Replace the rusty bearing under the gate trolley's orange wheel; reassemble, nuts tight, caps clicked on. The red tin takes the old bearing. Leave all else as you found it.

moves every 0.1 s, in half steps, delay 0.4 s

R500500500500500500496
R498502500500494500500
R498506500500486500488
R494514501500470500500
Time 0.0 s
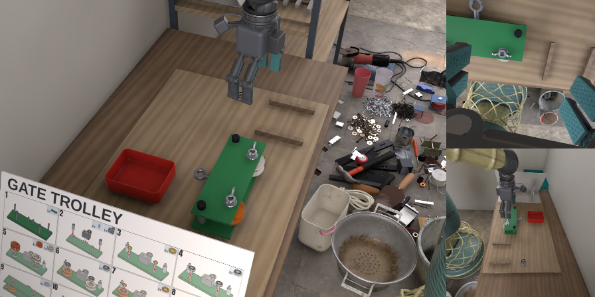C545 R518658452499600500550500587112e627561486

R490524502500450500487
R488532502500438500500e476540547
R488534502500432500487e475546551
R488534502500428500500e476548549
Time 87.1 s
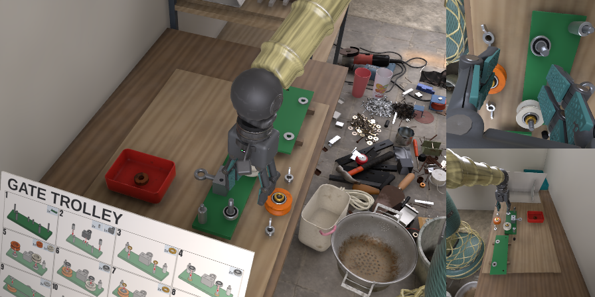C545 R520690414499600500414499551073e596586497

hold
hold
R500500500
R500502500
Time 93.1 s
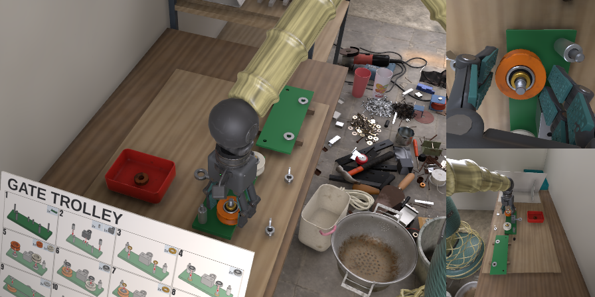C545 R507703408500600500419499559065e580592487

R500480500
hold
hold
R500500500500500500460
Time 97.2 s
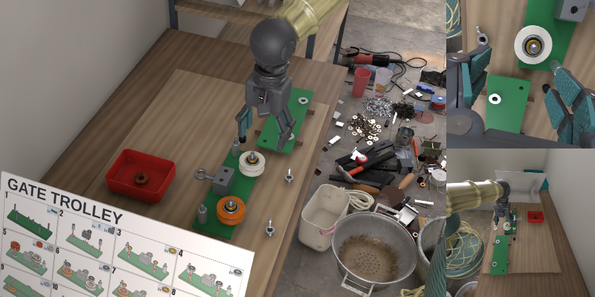C545 R527688451499600500410500545087e619595520

R538524583502492500500e566536539
R534522575502492500503e559532532
R524516553502494500500e543524523
R516510532502496500500
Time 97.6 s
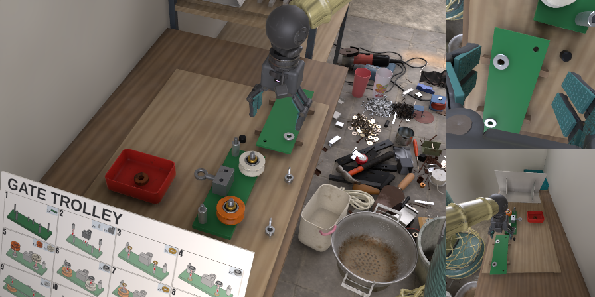C545 R535693469500600499408500539100e631600528

R506504513
hold
hold
hold
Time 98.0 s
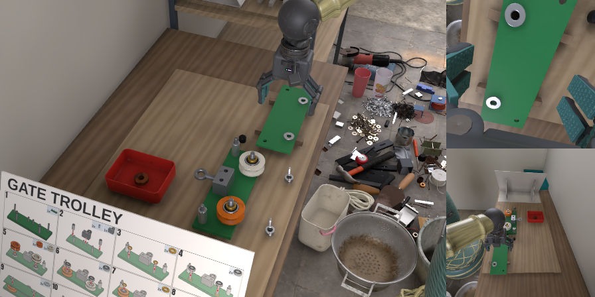C545 R542697483500600500406500534108e645609536

R500510500500500500497
R502524500500500500494
R502542500
R500552498
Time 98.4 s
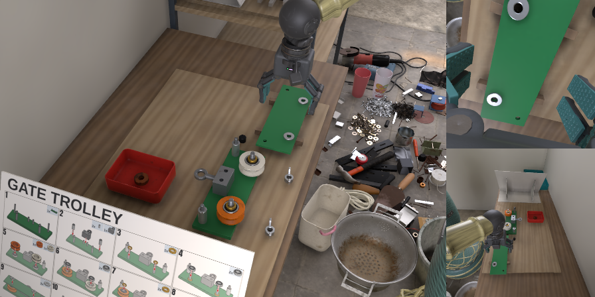C545 R542697484500600500406500534108e645609536

R500544498
R500530500e493516507
hold
R500504500
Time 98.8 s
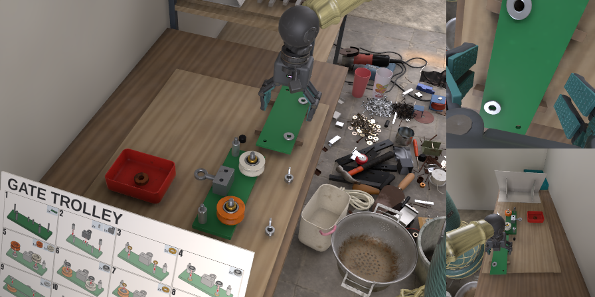C545 R542704484500600500406500534102e644610537

hold
hold
R500500500500498500460
R500500500500498500460
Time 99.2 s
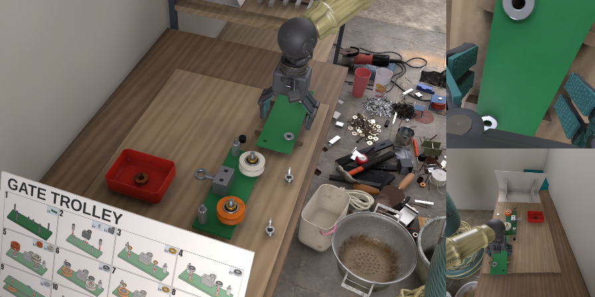C545 R542709484500600500406500534102e642613538

R500500498500500500461
hold
hold
hold
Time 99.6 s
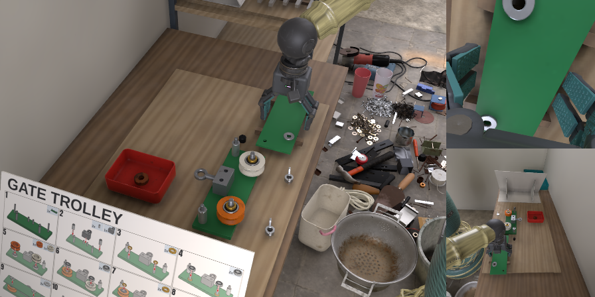C545 R542709484500600500406500533085e642613538

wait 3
R500484498
R497468494
R486440480
R474418460e479462475
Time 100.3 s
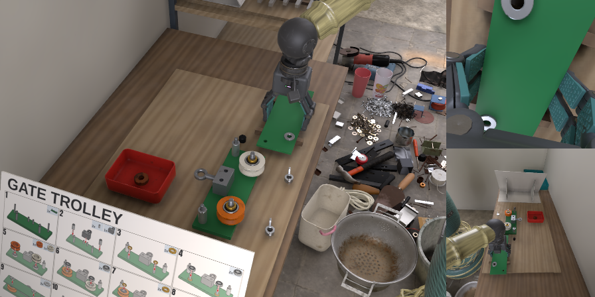C545 R542709484500600500406500533084e642613538

R460422436e453460468
R453446419e432460460
R445468410e418462452
R444478407e413468449
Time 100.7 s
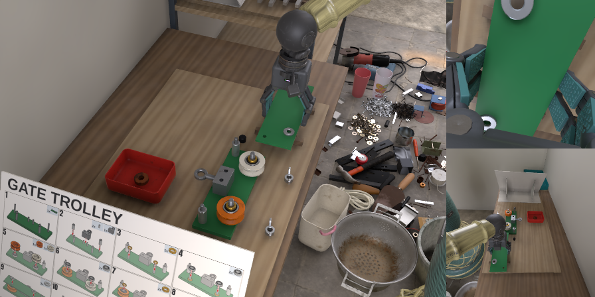C545 R539699480500600500406500533084e640607535

R444486407e411476447
R442492407e413480445
R442498407e412486441
R444502407e413490439
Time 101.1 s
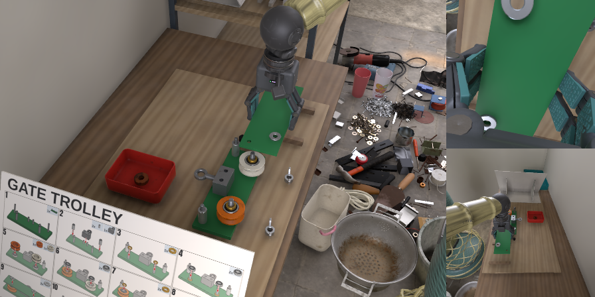C545 R528692461500600500406500533084e623599525

R447504410e418494440
R450504418e426498442
R462502440
R477500462
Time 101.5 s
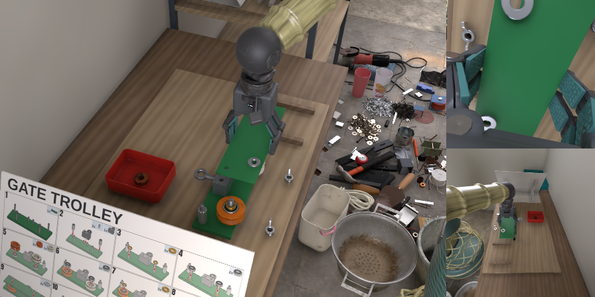C545 R517692443501600500406500533084e609596516

R491496483
hold
hold
R500494500
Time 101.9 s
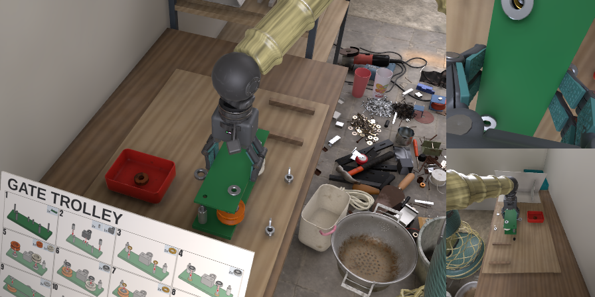C545 R507694427500600500406500533084e592596502

hold
R500502500
R500508500
R502512500
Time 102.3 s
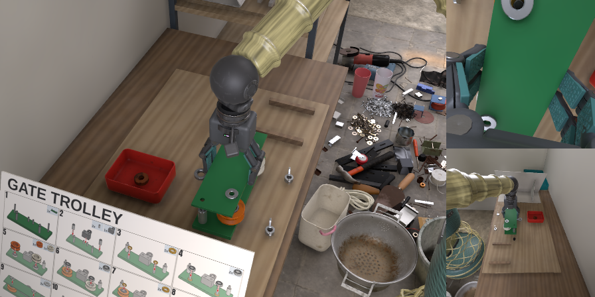C545 R507694427500600500406500533084e591596502

R502510498
R502510498
R502512498
R500512498
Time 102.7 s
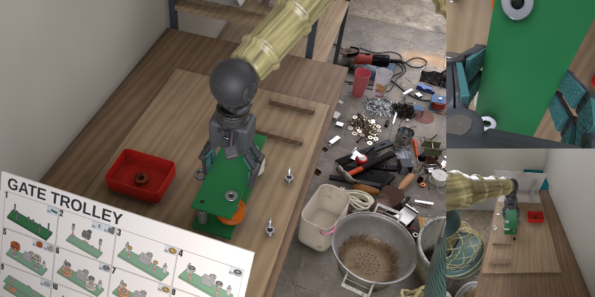C545 R507697427500600500406500533084e590596502

R500508498e492512503
Re494510503
hold
R502498498
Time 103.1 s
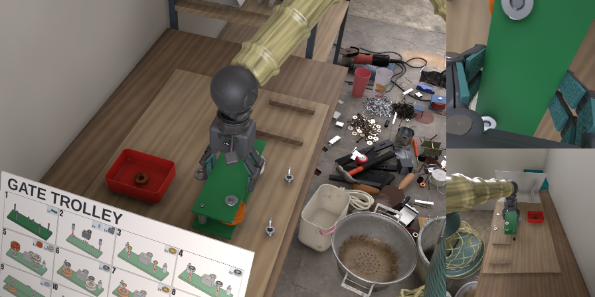C545 R507700427500600500406500533084e590597502

hold
R500494500500500500500
hold
hold
hold
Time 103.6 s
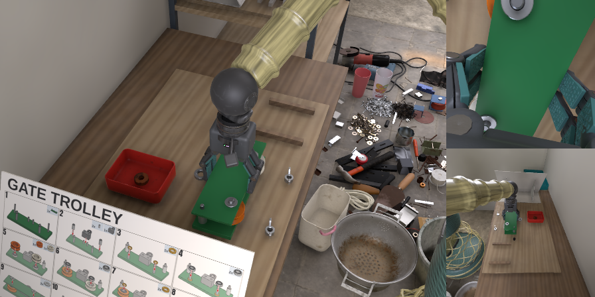C545 R507701427499600500406499533084e589598502

R500500498500500500513
hold
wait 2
R502500500
R502490500
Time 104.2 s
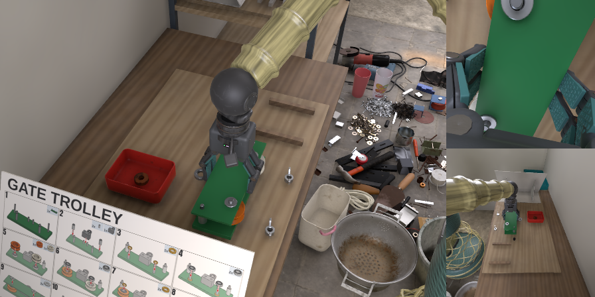C545 R507701427499600500406499534096e589598502

R502480500500498498492
R511464502500496498500
R521450506500492500477e531484515
R549452513500486500500e550484529
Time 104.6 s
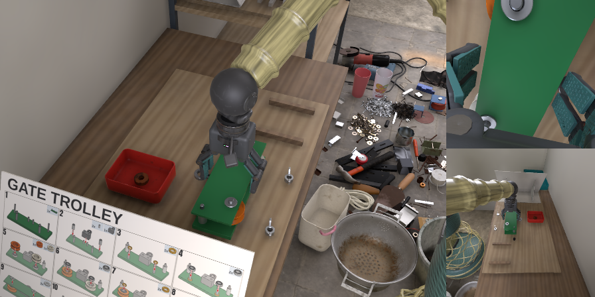C545 R507701427499600500406499534098e589598502

R577468520500482500480e567488543
R592488524500478500500e572496548
R596504525500478500482e570502550
R588524525500480498500e559512546
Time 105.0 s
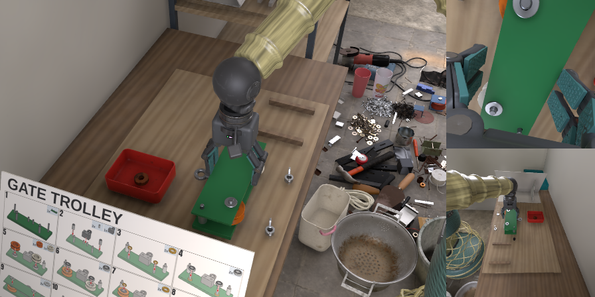C545 R510692428500600500404500529073e596595506

R577538520500482498493e544518539
R549540513500486498500e523520526
R523532506500492498500e504514513
R508520501e495510505
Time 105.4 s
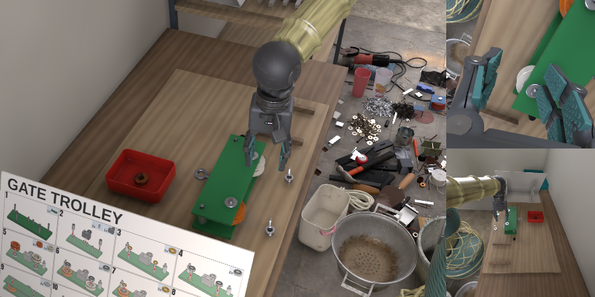C545 R530691433499600500401499514044e611595516

hold
R500500500500498500500
hold
hold
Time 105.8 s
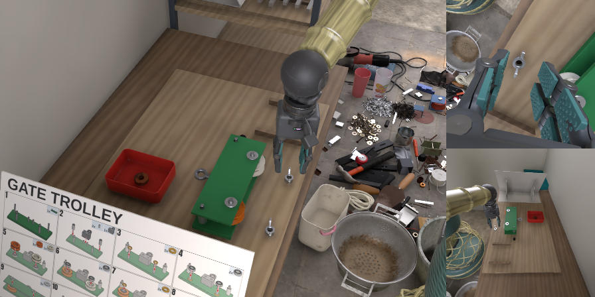C545 R539698436500600500400500505040e614598520

R500508498500502500497
R500520500500504500494
R500536500500506500500
R502544500500508500500
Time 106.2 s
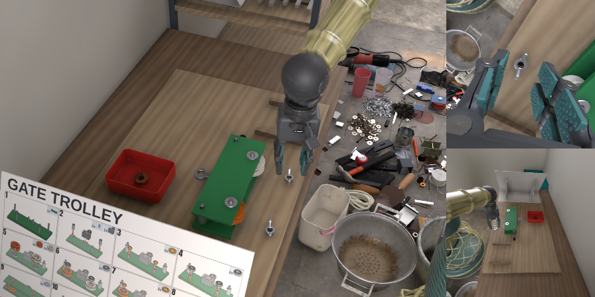C545 R539699436500600500400500504040e614598520

R502538500
R500524500e490512502
R500512500e494510503
Re498504500
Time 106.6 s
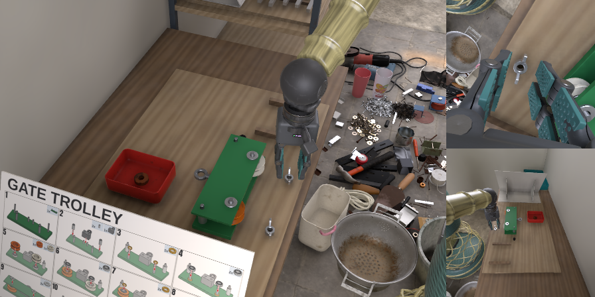C545 R539704436500600500400500508034e611600520

hold
hold
R500500500500500500466
hold
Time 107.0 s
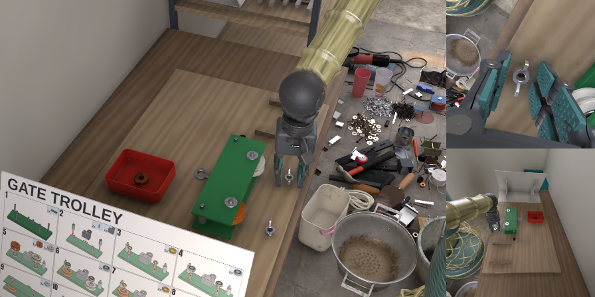C545 R539709436500600500400500509034e609602520

hold
hold
hold
hold
hold
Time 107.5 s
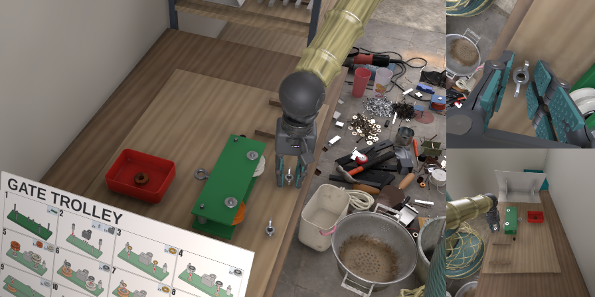C545 R539709436500600500400500509018e609602520

hold
R500488500
R500472500500496500500
R494446501500482500500e519490503
R484430503502464500500e518494507
R461430509500448500500e503506506
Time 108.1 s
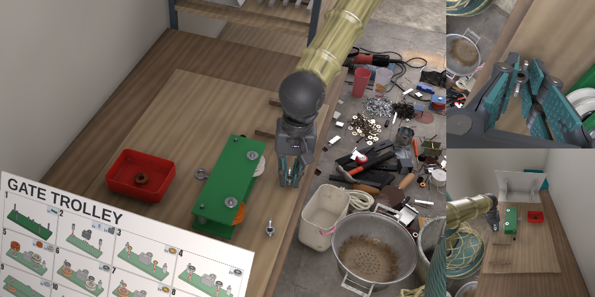C545 R539709436500600500400500509015e609602520

R436440516500438500500e486516503
R422462520500438498500e469524500
R424482518500444500500e461528497
R441496513500458502500e467524498
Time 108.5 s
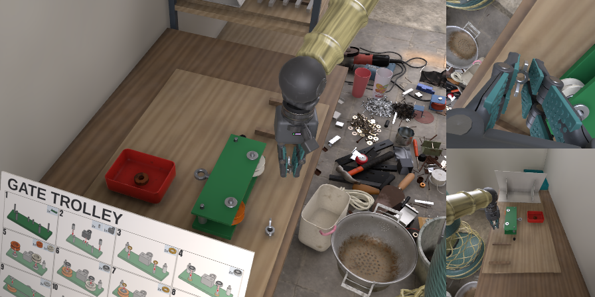C545 R537697436500600500401500490015e613600521

R463502509500474502500
R483502505500488502500
hold
hold
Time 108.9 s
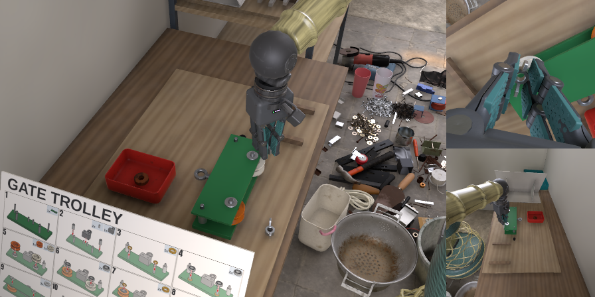C545 R522689440501600500414500449015e606605521

hold
R502508500
R502516498
R502516498
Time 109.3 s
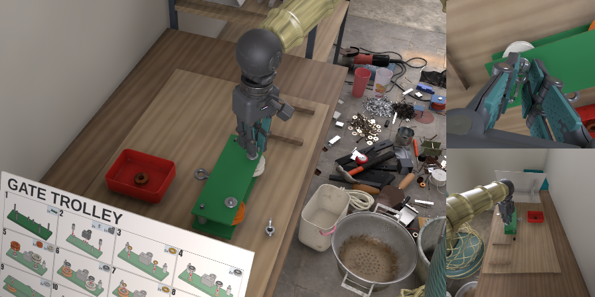C545 R518690441500600500419500442015e605606521

R500512500500506500500
R500508500500544500500e499490492
R500504500502584500500e503472483
R500504500502604500500
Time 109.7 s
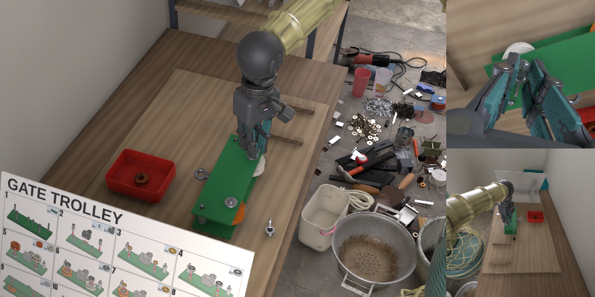C545 R518691441500600500419500442015e605607521

R500504500500604500500e505458473
R500500500500570500500
R500496500
hold
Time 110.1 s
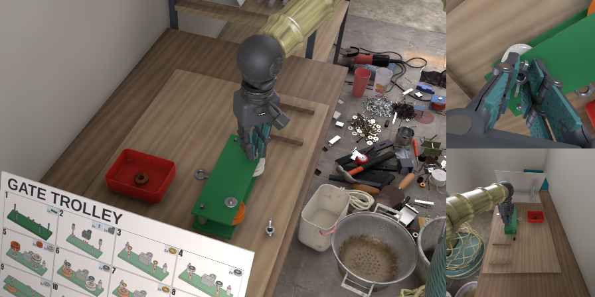C545 R519693441500600500405500470015e605604519

hold
hold
R500498500502502500511
R500498500500502500535
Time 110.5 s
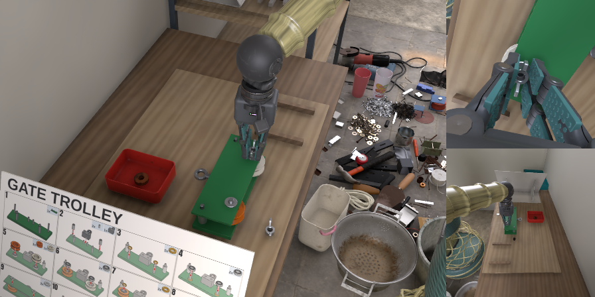C545 R519693441500600500402500520015e606598515

R500490500500500500500
R497484496
R482488471
R466496445500498498500e448498463
R451502452e443506464
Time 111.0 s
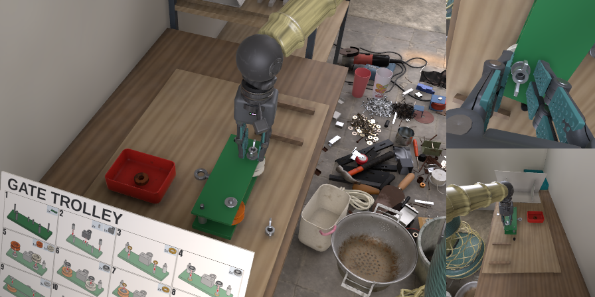C545 R519692441500600500402500521041e606597515

R447502479500498500500e455510474
R450500517e477514494
R458500548500498502500e498518513
R484502570e524518532
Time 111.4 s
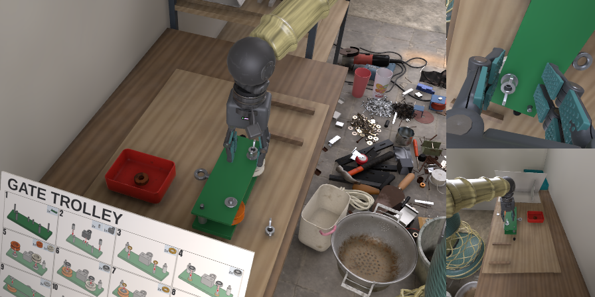C545 R512691433501600500402501520050e598597508

R514500579500498502500e547514544
R536498575e560508548
R547500556500498500500e559504542
R552500519500496500500e545496526
